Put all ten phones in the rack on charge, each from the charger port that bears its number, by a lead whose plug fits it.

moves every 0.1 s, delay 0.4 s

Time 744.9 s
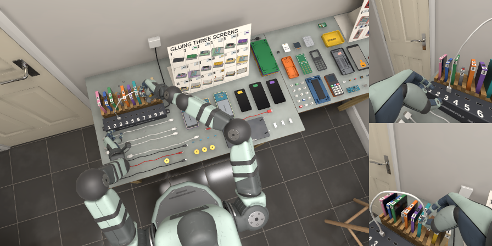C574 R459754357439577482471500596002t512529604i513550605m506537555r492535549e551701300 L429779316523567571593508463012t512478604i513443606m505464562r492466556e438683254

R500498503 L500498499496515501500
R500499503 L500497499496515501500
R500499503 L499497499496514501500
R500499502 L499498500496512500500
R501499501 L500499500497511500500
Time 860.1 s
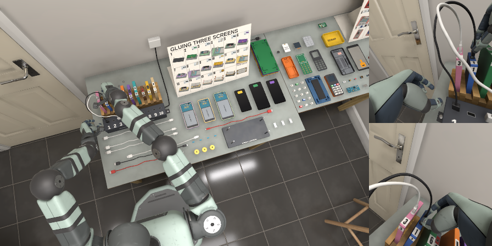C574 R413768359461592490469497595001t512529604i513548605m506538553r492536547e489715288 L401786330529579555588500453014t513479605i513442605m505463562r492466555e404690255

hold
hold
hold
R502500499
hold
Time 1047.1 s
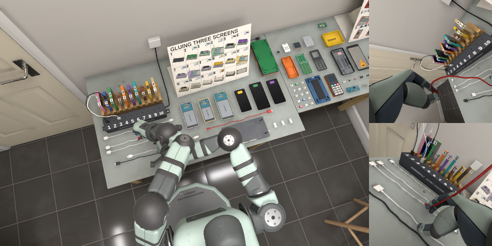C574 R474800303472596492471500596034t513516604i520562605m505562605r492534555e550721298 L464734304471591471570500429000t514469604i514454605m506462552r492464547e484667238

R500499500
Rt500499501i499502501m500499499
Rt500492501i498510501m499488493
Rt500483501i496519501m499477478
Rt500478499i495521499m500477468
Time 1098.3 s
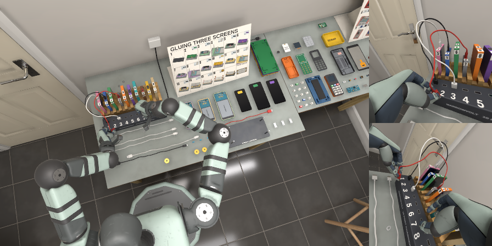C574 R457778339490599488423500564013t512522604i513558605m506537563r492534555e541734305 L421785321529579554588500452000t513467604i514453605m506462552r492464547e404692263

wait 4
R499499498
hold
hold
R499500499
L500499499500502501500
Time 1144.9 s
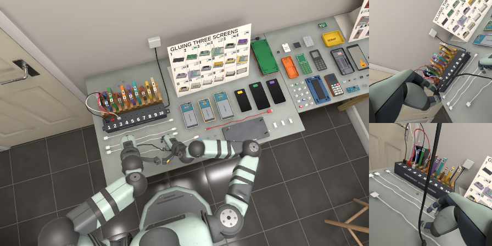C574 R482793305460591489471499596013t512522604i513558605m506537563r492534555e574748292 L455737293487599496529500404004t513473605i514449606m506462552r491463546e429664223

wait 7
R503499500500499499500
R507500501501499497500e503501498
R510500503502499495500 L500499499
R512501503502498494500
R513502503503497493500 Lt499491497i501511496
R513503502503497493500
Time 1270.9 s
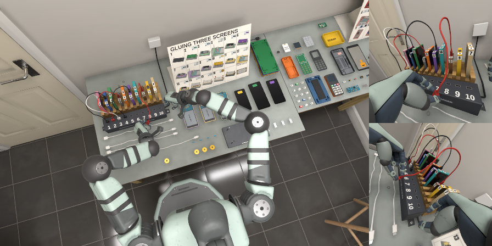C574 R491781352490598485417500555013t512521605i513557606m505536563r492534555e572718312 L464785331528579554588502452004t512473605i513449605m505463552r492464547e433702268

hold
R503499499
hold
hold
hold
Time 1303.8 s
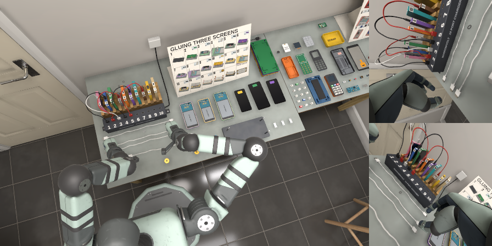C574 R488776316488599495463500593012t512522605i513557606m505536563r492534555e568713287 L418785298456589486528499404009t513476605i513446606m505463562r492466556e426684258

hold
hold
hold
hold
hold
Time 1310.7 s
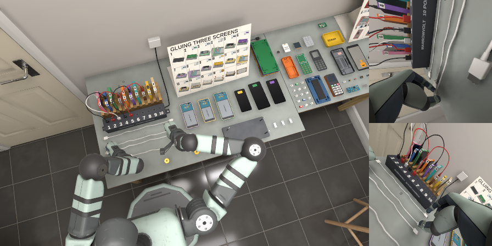C574 R488777316487599495463500593012t512522605i513557606m505536563r492534555e567713287 L415805298445582484530502405004t512473604i513449606m505462552r492464547e429706269

L507472500501501493500
R500500499 L508472501502500494500
R500500499 L509473501502500494500
L510473501502500494500
R501501499 L511474501501500494500e488486487
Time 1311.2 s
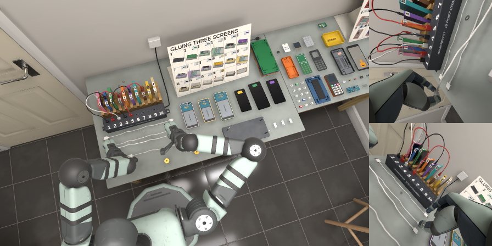C574 R489778316487599495463500593012t512522605i513557606m505536563r492534555e567714287 L418789299457589487528500404005t512473604i514449606m505462552r492464547e419689262

L511474502501500495500
R500500500 L510474503502500495500
R500500500 L510474503502500494500
R500501500 L510474502501500494500
R499502500 L511473502501500495500
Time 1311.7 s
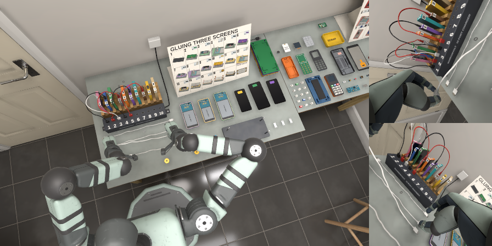C574 R489778316488599495463500593012t512522605i513557606m505536563r492534555e568714286 L423776300466594490528500404005t512473604i514449606m505462552r492464547e414680254

R499502500 L511473503502500495500
R499503499500501499500 L512474503502500495500
R499503500501502499500 L513474503501500496500
R499505500501503499500 L514474502501500496500
R499506500501503499500 L514475502501500496500
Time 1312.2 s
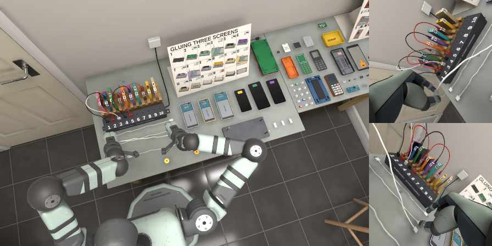C574 R489779317488599495463500593012t512522605i513557606m505536563r492534555e568715286 L429763302475597493528500404005t512473604i514449606m505462552r492464547e411673247

R499508500 L511476502501500497500e500496495
R499509500501502498500 L508476502501500497500
R497510499501503498500 L502477500501500497500
R493511498501503497500 L496478498
R492512497501503497500 L493481497501500498500
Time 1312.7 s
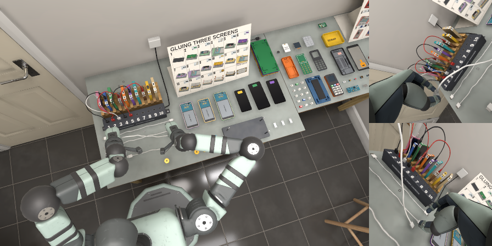C574 R489782318489599496466500594012t512522605i513557606m505536563r492534555e565715288 L437750305482598495528500404005t512473604i514449606m505462552r492464547e411669242

R492510497 L493485497
R495506498 L495491497
hold
hold
hold
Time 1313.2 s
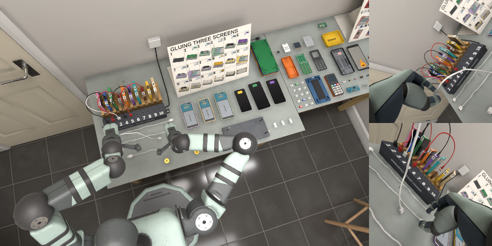C574 R487788318493600498470500595012t512522605i513557606m505536563r492534555e559715292 L437740305486599496528500404005t512473604i514449606m505462552r492464547e409667238

hold
hold
hold
hold
R498502499500500501500
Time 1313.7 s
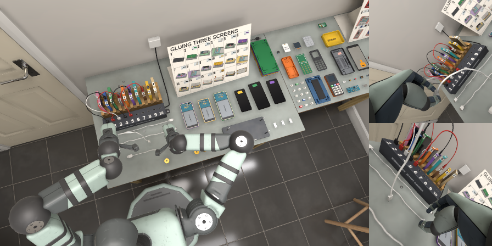C574 R486789317493600498471500596012t512522605i513557606m505536563r492534555e557716294 L436737305486599497528500404005t512473604i514449606m505462552r492464547e408666236

R496506499499500502500
R494510499499500504500
R492512499499500506500
R490514498498500507500
R489514498498499508500
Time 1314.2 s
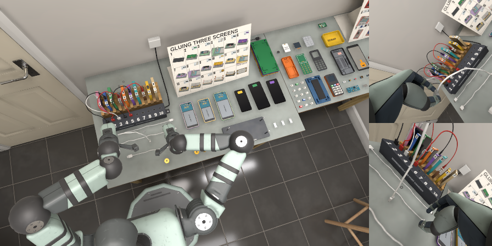C574 R486790317492600498471500596012t512522605i513557606m505536563r492534555e558716294 L436737305486599497528500404005t512473604i514449606m505462552r492464547e408666236

R488513498498499508500
R487513497498499508500
R487512497498499508500
R487511496498499508500
R486509496498500508500e503517499
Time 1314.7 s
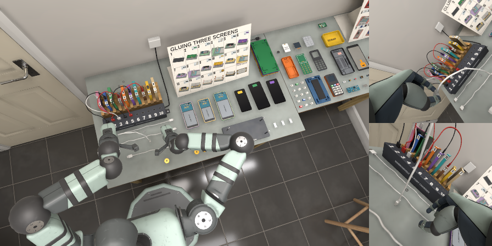C574 R481796317482598495470500595012t512522605i513557606m505536563r492534555e560722293 L436737305486599497528500404005t512473604i514449606m505462552r492464547e408666236

R485508496498500508500 Lt502491498i501511496
R485507495
R484507494
R483504494500500501500
R485502494
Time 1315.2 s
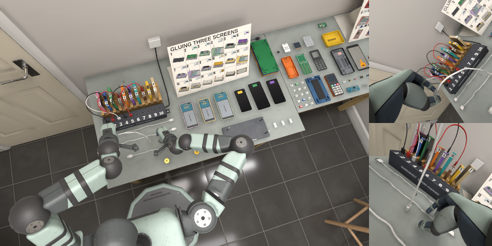C574 R475802316469595490469500595012t512522605i513557606m505536563r492534555e562730293 L436737305486599497528500404005t512473604i514449606m505462552r492464547e408666236

R488500495
R491499496 L500499498t501489497i501509497
R495498497
hold
hold
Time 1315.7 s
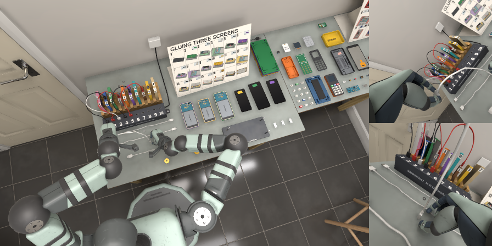C574 R466806313464593489469499595012t512522605i513557606m505536563r492534555e555734296 L436738305486599496528500404005t513474605i513450605m505462552r492464547e408666236

hold
hold
R500499498
R500498497
hold
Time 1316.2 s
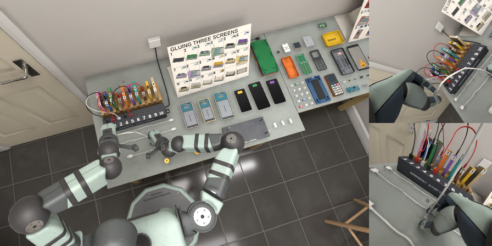C574 R464805313464593489469499595012t512522605i513557606m505536563r492534555e554733297 L436737304486599497528500404005t513474605i513450605m505462552r492464547e408666236

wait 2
Rt500504500i500495500
Rt500505500i500494500
Rt500505500i500493500
Rt500505500i501493500
Rt500505500i501493500
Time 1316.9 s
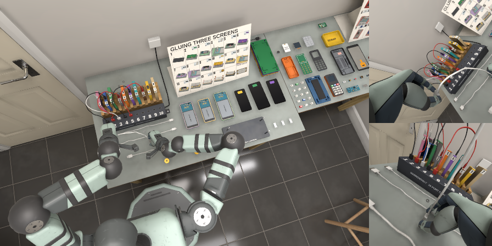C574 R465805312464593489469499595011t513523605i513556606m505536563r492534555e554733297 L436737304486599497528500404005t513474605i513450605m505462552r492464547e408666236

Rt500502499i501496499
Rt500506498i501492497m500500499r500500499
Rt501509496i502490495m500500497r500500497 Lt500489497
Rt501511496i501493496
Rm500500497
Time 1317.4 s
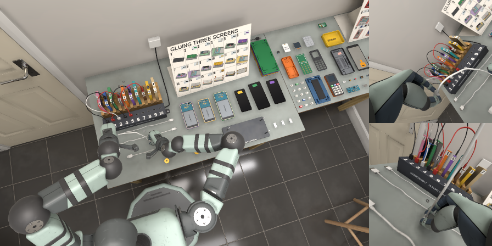C574 R465805312464593489469499595003t513528605i513549607m505536563r492534555e554733297 L436737304486599497528500404005t513474605i513450605m505462552r492464547e408666236

Rt501509498m500500497r500500498
Rr500500498
hold
Rm500500497r500500498
hold
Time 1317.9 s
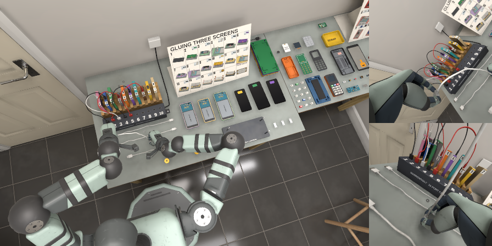C574 R465805312464593489469499595002t513528604i513548605m505537559r492534552e554733297 L436737304486599497528500404005t511474605i513450605m505462552r492464547e408666236

R499497499 L499500498500499499500e499507498
R500494500m500500498r500501498 L497500498501498498500
R500489500 L495501498503496497500
R500484501 L494501498504495495500
R500483501m500501499r500501499 L492504498505493494500
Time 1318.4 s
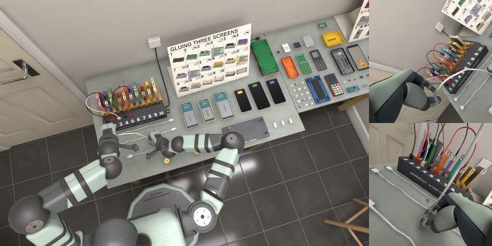C574 R465805312464593489469499595002t513528604i513548605m505537555r492534549e554733297 L436737304486599496528500404005t511474605i513450605m505462552r492464547e408666236

R499484502 L489506499505492493500
R498485503501500499500 L487508499506492493500
R497487504 L486510498506492493500
R496488505 L485511498506492493500
R496488506 L485513499505492493500
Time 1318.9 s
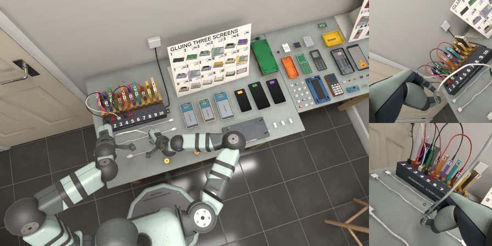C574 R465799313464593489469499595002t513528604i513548605m505537553r492535547e554730297 L434739304494600502537504407005t511474605i513450605m505462552r492464547e404668235

R496488506500500499500 L486514499505492493500
R496489506 L486515500506492493500
R496488506501501499500 L488515500506492493500
R496488506 L490515501506492493500
R495487506 L491515501506491493500
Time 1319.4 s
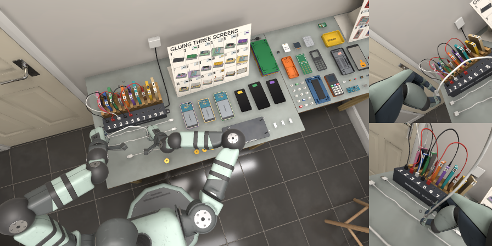C574 R463792316465593490469499595002t513528604i513548605m505538553r492536547e553725297 L427745305506599512550507414005t511474605i513450605m505462552r492464547e396670235

R494487506 L492515502506491493500
R493487507 L492515503506492493500
R493487507500500499500 L492515504506492493500
R492486508e491496503 L492516504506492493500
R492485508 L492518505506492493500
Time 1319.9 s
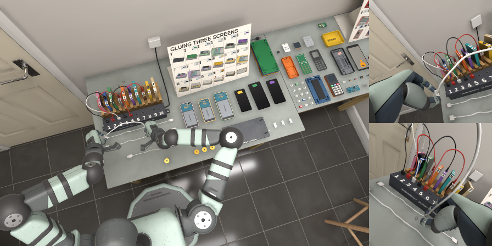C574 R461786320466594491470498595002t513528604i513548605m505538553r492536547e549720298 L421754306517595525565508425005t511474605i513450605m505462552r492464547e390675238

R492487508501501500500 L493519505505492493500
R491486508 L494519506505492493500t502489497e495518514
R491486509t502509497r500501500 L495518507506492493500
R490487509500500499500 L495520508506492493500
R490487510 L496521508505493494500
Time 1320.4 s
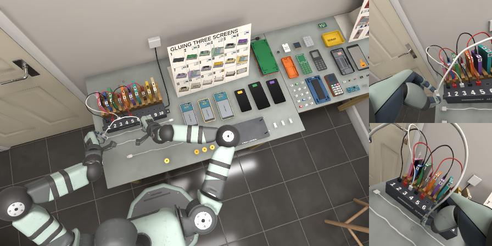C574 R457780324467594491470499595002t513528604i513548605m505538553r492536547e546718299 L418762309523590536575507434005t511474605i513450605m505462552r492464547e388679242

R489488510501500499500 L496522509504494495500
R490488510 L495521510504495496500
R490489508 L495519509504495496500
R491491507 L495516507503496496500
R493493505 L497512505503497497500
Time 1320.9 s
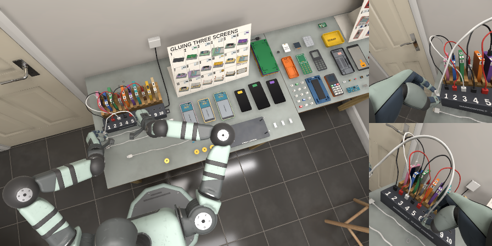C574 R452773330468594492471498596002t513529604i513548605m505538553r492536547e541714300 L415772314528583547584503446005t511474605i513450605m505462552r492464547e387688250

R496495503 L498508503
hold
L500500499500499500500
hold
hold
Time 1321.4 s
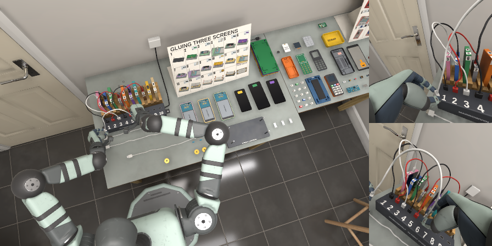C574 R448769334468594492471498596002t513529604i513548605m505538553r492536547e535711300 L413781319529579554588500452005t511474605i513450605m505462552r492464547e386695255

hold
R500499499
L501499499
R501499499 L502499499
hold
L501499499
hold
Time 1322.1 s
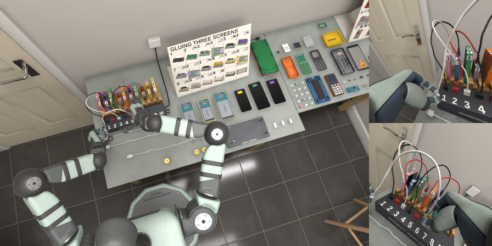C574 R447769334468594493471498596002t513529604i513548605m505538553r492536547e535711300 L413781319529579554588500453005t511474605i513450605m505462552r492464547e387696256

hold
R497497499
R492495499
R487492500
R484491500
R484490501
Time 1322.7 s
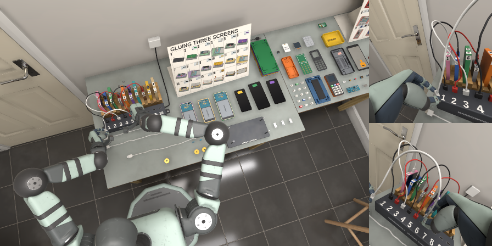C574 R447769334468594493471498596002t513529604i513548605m505538553r492536547e535711300 L413781319529579554588500453005t511474605i513450605m505462552r492464547e387696256

R484490501500501500500
R487491500
R490493500t500508497
R495496499
hold
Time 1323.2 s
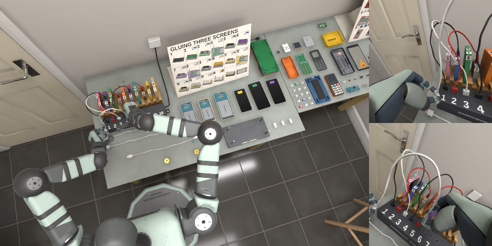C574 R440764335468594492471498596002t513529604i513548605m505538553r492536547e527708300 L413781319529579554588500453005t511474605i513450605m505462552r492464547e387696256

hold
Lt502488496i501508497
hold
R500499499
Lt502490497i502510497
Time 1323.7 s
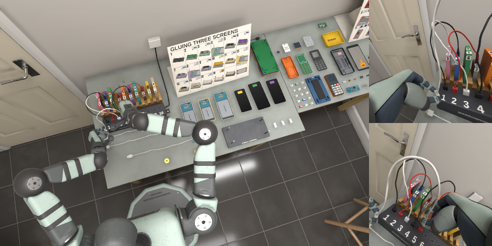C574 R437763335468594493472498596002t513528604i513548605m505538553r492536547e524707300 L413781319529579554588500453005t511474605i513450605m505462552r492464547e387696256

hold
hold
R499496499
R498492499
R496487498
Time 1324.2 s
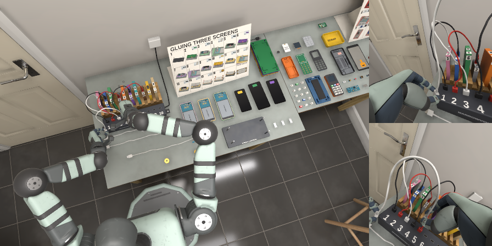C574 R437763335468594493472498596002t513528604i513548605m505538553r492536547e524707300 L413781319529579554588500453004t512472604i513449606m505462552r492464547e387696256

R494485498
R493482500
R492481501e490495498
R493481502
R492482502500499500500
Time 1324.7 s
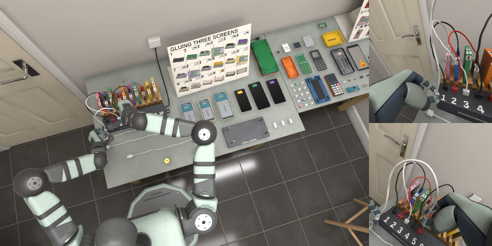C574 R435758335468594493472498596002t513528604i513548605m505538553r492536547e522704299 L413781319529579554588500453004t512472604i514449606m505462552r492464547e387696256

R491482504
R490481506
R489482508
R489484510
R490489512
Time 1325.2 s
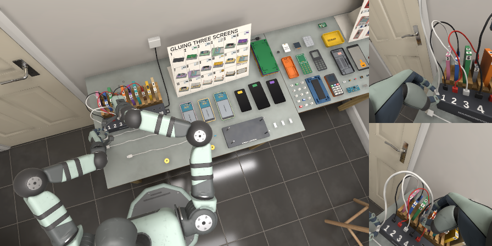C574 R431750337468594492471498596002t513528604i513548605m505538553r492536547e519701298 L413781319529579554588500453004t512472604i514449606m505462552r492464547e387696256

R492493514
R493497517
R492500519
R493502519
R494503517
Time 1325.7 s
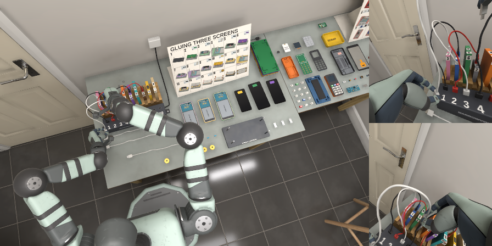C574 R425742343468594492471498596002t513528604i513548605m505538553r492536547e509698295 L413781319529579554588500453004t512472604i514449606m505462552r492464547e387696256

R496506514
R497510509
R499516506
R499521503
R500522502
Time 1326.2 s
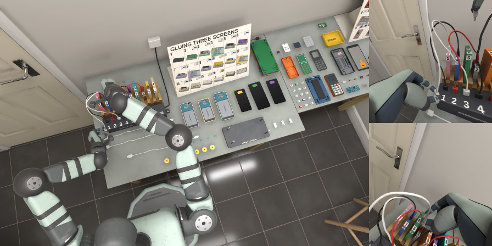C574 R422744352468594492471498596002t513528604i513548605m505538553r492536547e502700294 L413781319529579554588500453004t512472604i514449606m505462552r492464547e387696256

R500521500
R501518499
R501516499
R501512499
R501509498
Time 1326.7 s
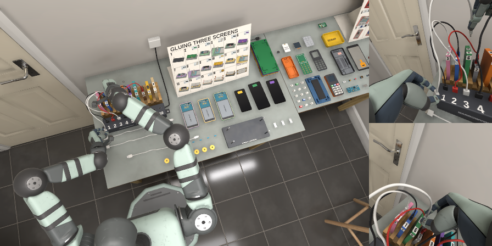C574 R420754355468594492471498596002t513528604i513548605m505538553r492536547e500706296 L413781319529579554588500453004t512472604i514449606m505462552r492464547e387696256

R501504498
hold
hold
hold
hold
